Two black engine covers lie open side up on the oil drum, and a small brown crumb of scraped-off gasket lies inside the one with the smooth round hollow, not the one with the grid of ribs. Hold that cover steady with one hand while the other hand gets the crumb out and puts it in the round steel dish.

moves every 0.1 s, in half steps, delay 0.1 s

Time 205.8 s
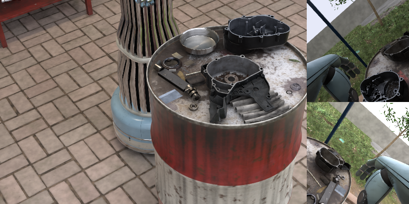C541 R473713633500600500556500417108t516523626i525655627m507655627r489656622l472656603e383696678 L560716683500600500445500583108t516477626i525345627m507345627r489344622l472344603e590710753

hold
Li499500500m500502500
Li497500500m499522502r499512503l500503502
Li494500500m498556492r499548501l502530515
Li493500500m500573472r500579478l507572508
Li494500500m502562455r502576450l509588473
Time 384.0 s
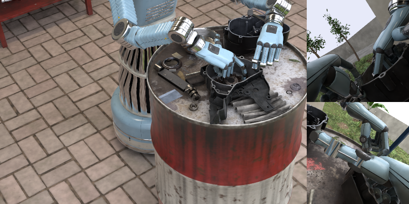C541 R544777597494599512596508475054t623538541i523655627m506563569r491558563l479558556e459759643 L571767592483595474526529592000t519423626i524406625m507431582r491437572l479439563e568754705

R494496500i501500501
R493496498
R493498498i502499501
R493500498
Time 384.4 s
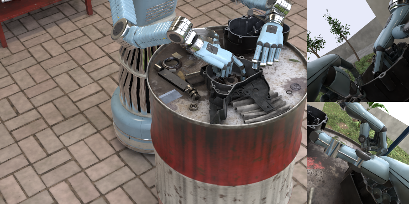C541 R542777597495599512596508475054t623538541i524655627m506563569r491558563l479558556e458759643 L571767592483595474526529592000t519423626i524406625m507431582r491437572l479439563e568754705

R494500500
R494498500
R494498500
hold
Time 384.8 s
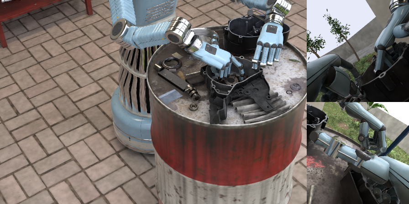C541 R541777596495599512596508475054t623538541i525655627m506563569r491558563l479558556e457759643 L571767592483595474526529592000t519423626i524406625m507431582r491437572l479439563e568754705

hold
hold
R502468496
R503436489500504500500
R502418482499514501500e517438495
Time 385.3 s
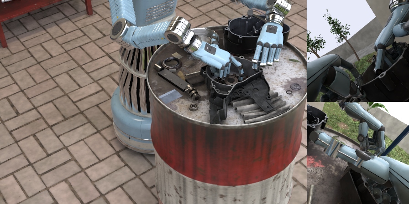C541 R541772595495599512596508475054t623538541i525655627m506563569r491558563l479558556e459755642 L572767592483595475526529592000t519423626i524406625m507431582r491437572l479439563e568754705

R498424477498522504500e513438496
R496442477498524504500
R497464481499520501500
R498482489499512501500
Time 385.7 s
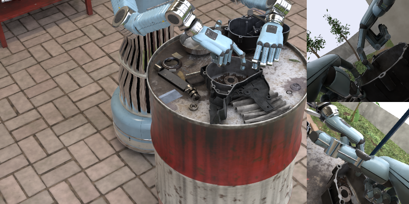C541 R541758590494599513591510459054t623538541i525655627m506563569r491558563l479558556e462745642 L571767592483595474526529592000t519423626i524406625m507431582r491437572l479439563e568754705

hold
hold
hold
R509514510500490497500
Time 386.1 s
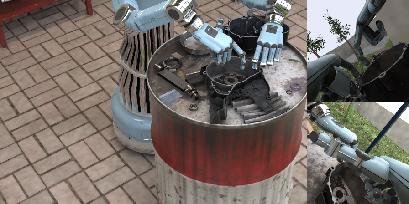C541 R541757590494599513590511457054t623538541i525655627m506563569r491558563l479558556e462744642 L571767592483595474526529592000t519423626i524406625m507431582r491437572l479439563e568754705

R517532519500482497500
R519548524501478499500
R516558526503480497500
R513564523502486496500
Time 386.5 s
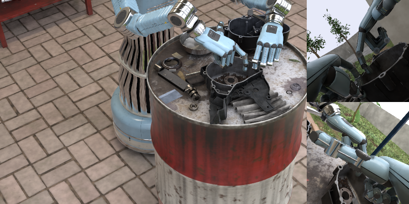C541 R544765594494599512595510469054t623538541i525655627m506563569r491558563l479558556e462751642 L571767592483595474526529592000t519423626i524406625m507431582r491437572l479439563e568754705

R509562519500490497500
R505548514
R502534509
R498518504
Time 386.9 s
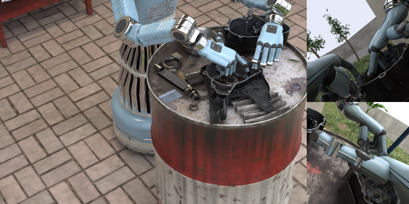C541 R546777597495599512597508475054t623538541i525655627m506563569r491558563l479558556e460759643 L571767592483595474526529592000t519423626i524406625m507431582r491437572l479439563e568754705

R499508501
hold
R499500501
Ri500501500
hold
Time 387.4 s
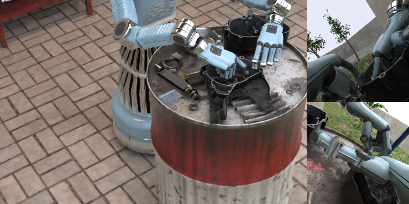C541 R546779597495599513597508475055t623538541i525656627m506563569r491558563l479558556e460759643 L571767592483595474526529592000t519423626i524406625m507431582r491437572l479439563e568754705

Ri499500501
hold
Ri499499501
R499500499i499498501
Ri500497500
R497500500
Ri501499499
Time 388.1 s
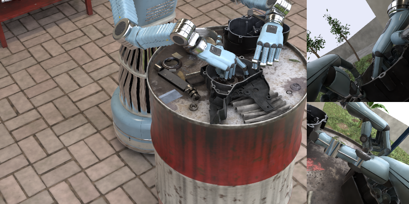C541 R546779597495599513597508475054t623538541i524655628m506563569r491558563l479558556e460759643 L571767592483595474526529592000t519423626i524406625m507431582r491437572l479439563e568754705

R499498501i502499499
R499496501i502500500
Ri501501500
R497494500i499501501
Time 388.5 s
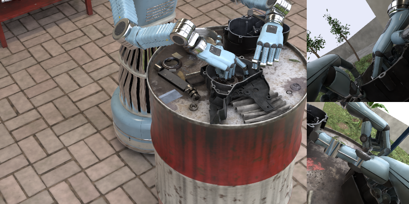C541 R545779597495599513596508475054t623538541i526654627m506563569r491558563l479558556e460759643 L571767592483595474526529592000t519423626i524406625m507431582r491437572l479439563e568754705

R497494500
R497494500
R497496500
R496496498
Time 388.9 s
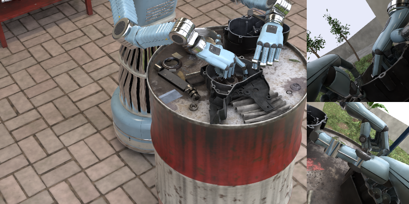C541 R545778597495599513596508475054t623538541i525655628m506563569r491558563l479558556e459759643 L571767592483595474526529592000t519423626i524406625m507431582r491437572l479439563e568754705

R494496500
R494496500
R493496498
R493498498
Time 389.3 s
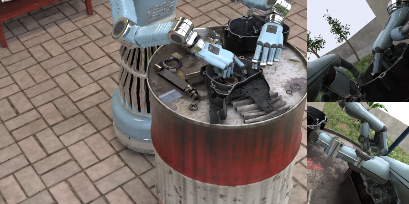C541 R544777596495599513597508475054t623538541i525655628m506563569r491558563l479558556e459758643 L571767592483595474526529592000t519423626i524406625m507431582r491437572l479439563e568754705

R493498498
R493498498
R492498500
R493500501
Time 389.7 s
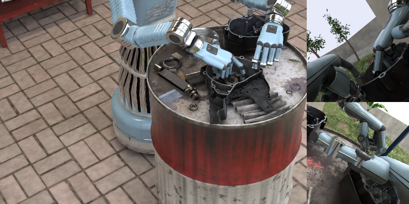C541 R542777596495599513597508475054t623538541i525655628m506563569r491558563l479558556e458758643 L571767592483595474526529592000t519423626i524406625m507431582r491437572l479439563e568754705

R497500500
hold
hold
hold
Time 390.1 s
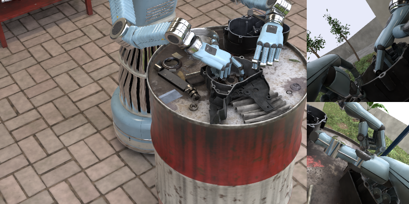C541 R542777596495599513596508475054t623538541i525655628m506563569r491558563l479558556e457759643 L571767592483595474526529592000t519423626i524406625m507431582r491437572l479439563e568754705

R500468494
R501434489500504500500
R498418483500514503500
R497424479498522504500
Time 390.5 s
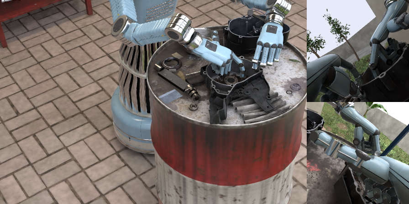C541 R542768594495599513596508473054t623538541i525655628m506563569r491558563l479558556e461751642 L571767592483595474526529592000t519423626i524406625m507431582r491437572l479439563e568754705

R498442480497524503500
R498464486497522503500
R498484491
hold
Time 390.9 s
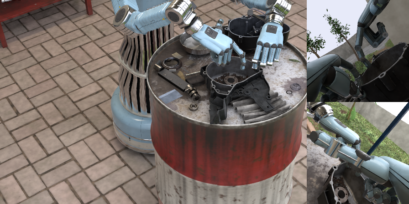C541 R541757590495599513590510457054t623538541i525655628m506563569r491558563l479558556e462745642 L571767592483595474526529592000t519423626i524406625m507431582r491437572l479439563e568754705

hold
hold
R507512510500492500500
R512530516500482497500
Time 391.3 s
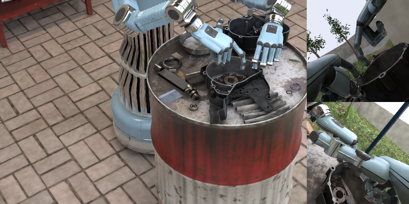C541 R541758590494599512591510459054t623538541i525655628m506563569r491558563l479558556e462745642 L571767592483595474526529592000t519423626i524406625m507431582r491437572l479439563e568754705

R513546521502478496500
R510554523503480497500
R506560522501484499500
R502560517501490499500
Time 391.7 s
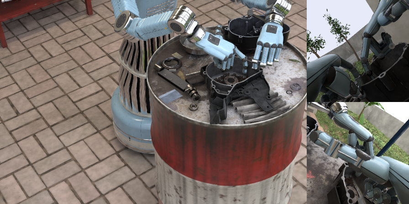C541 R544770595494599512596509473054t623538541i525655628m506563569r491558563l479558556e461753642 L572767592483595474526529592000t519423626i524406625m507431582r491437572l479439563e568754705

R501546513
R501530510
R500516506
R499508501
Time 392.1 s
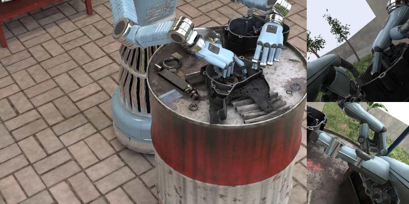C541 R544778597494599513596509475054t623538541i525655628m506563569r491558563l479558556e459759643 L571767592483595474526529592000t519423626i524406625m507431582r491437572l479439563e568754705

R500502500
R501502501
hold
R499500501i500501499
hold
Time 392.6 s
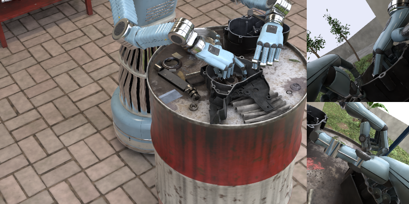C541 R544778597495599513596508475054t623538541i525655627m506563569r491558563l479558556e459759643 L571767592483595474526529592000t519423626i524406625m507431582r491437572l479439563e568754705

hold
Ri499501500
R500500500i499500500
R501500499i499499501
R502500496i500498501
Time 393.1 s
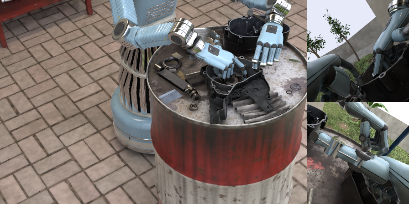C541 R544778597495599513596509475055t623538541i524656627m506563569r491558563l479558556e459759643 L571767592483595474526529592000t519423626i524406625m507431582r491437572l479439563e568754705

R502500496i501497502
R500500494
R500502494i501498501
R500502494499502501500
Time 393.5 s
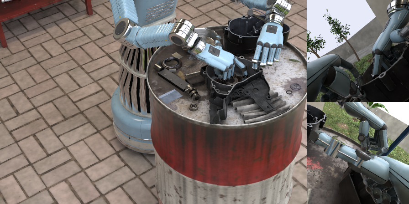C541 R544778595495599513596508475054t623538541i525654628m506563569r491558563l479558556e461759643 L571767592483595474526529592000t519423626i524406625m507431582r491437572l479439563e568754705

R500500494i500500499
R499500496i499502498
R499500499500502500500i498503498
Ri498503498
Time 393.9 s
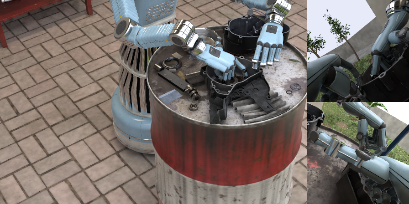C541 R544779594494599513596509474054t623538541i525655627m506563569r491558563l479558556e461758643 L571767592483595474526529592000t519423626i524406625m507431582r491437572l479439563e568754705

Ri499501500
Ri501499501
R499494499
R496470496499504501500
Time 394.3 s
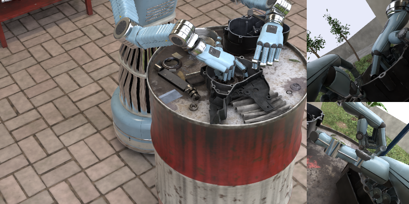C541 R544778594495599513596509473054t623538541i525656627m506563569r491558563l479558556e461758643 L571767592483595474526529592000t519423626i524406625m507431582r491437572l479439563e568754705

R493440493499510501500
R491422490499516501500e497450494
R488422487500518503500
R488434487500518503500
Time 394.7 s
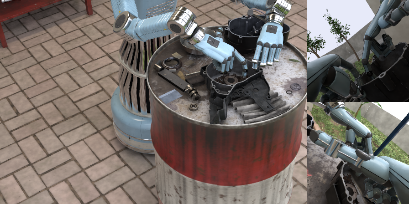C541 R542764591494599513592510463054t623538541i525655627m506563569r491558563l479558556e461748642 L571767592483595474526529592000t519423626i524406625m507431582r491437572l479439563e568754705

R492452488499514501500
R493474493499508501500
hold
hold
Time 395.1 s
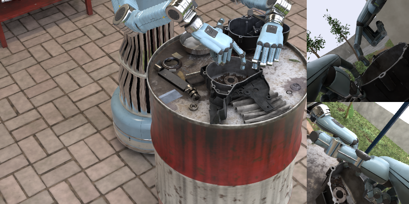C541 R541757590494599513590511457054t623538541i525655627m506563569r491558563l479558556e462744642 L571767592483595474526529592000t519423626i524406625m507431582r491437572l479439563e568754705

hold
R503506506499492499500
R505514509500482497500
R507520510502476496500
R506522513502476496500
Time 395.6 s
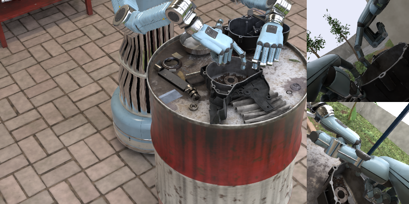C541 R542759591495599512593509465054t623538541i525655627m506563569r491558563l479558556e463746642 L571767592483595474526529592000t519423626i524406625m507431582r491437572l479439563e568754705

R508530517503476497500
R506540519501478499500
R505552520501484499500
R503554521501488499500
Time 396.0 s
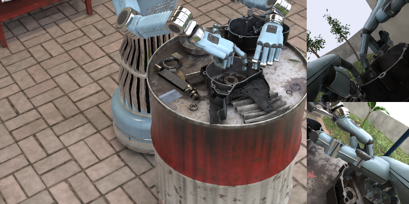C541 R543767594494599512598508482054t623538541i525655627m506563569r491558563l479558556e463751642 L572767592483595474526529592000t519423626i524406625m507431582r491437572l479439563e568754705

R502548517
R501536510
R500522506
R500512503
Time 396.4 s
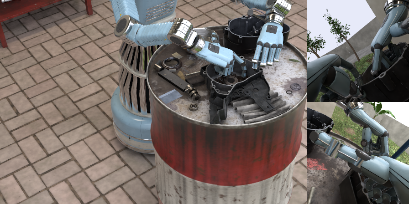C541 R544777597494599513599508485054t623538541i525655627m506563569r491558563l479558556e461757643 L571767592483595474526529592000t519423626i524406625m507431582r491437572l479439563e568754705

R499508501
R499506501
R501504499500504500500
R503502494499508501500
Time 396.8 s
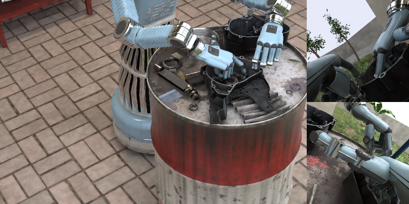C541 R544779597494599513599507485054t623538541i525655627m506563569r491558563l479558556e461758643 L571767592483595474526529592000t519423626i524406625m507431582r491437572l479439563e568754705

R503500494499510501500
R503498497499510501500
R503500497500510500500
R503500497500510500500
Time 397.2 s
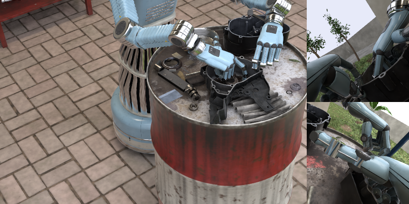C541 R544779596494599513597508478054t623538541i525655627m506563569r491558563l479558556e460759643 L571767592483595474526529592000t519423626i524406625m507431582r491437572l479439563e568754705

R503500497499510501500
R503498497499512501500
R500500497499514501500
R501500499499514501500
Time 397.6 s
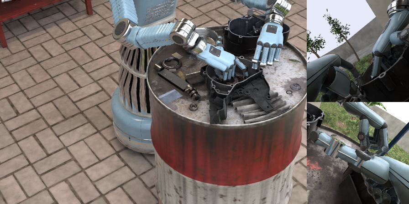C541 R545779595495599513595509469054t623538541i525655627m506563569r491558563l479558556e459760643 L571767592483595474526529592000t519423626i524406625m507431582r491437572l479439563e568754705

R503500500499514501500
R503500500500514503500
R500498500500514503500
R500498500499516501500
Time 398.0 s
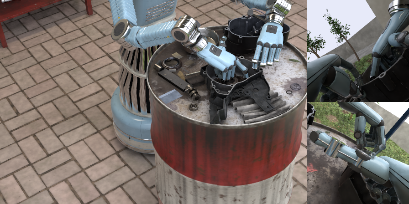C541 R546779595494599513591510459054t623538541i525655627m506563569r491558563l479558556e459760643 L571767592483595474526529592000t519423626i524406625m507431582r491437572l479439563e568754705

R501500501499518501500
R503500503500518503500
R503498503500520503500
R503498503499520501500
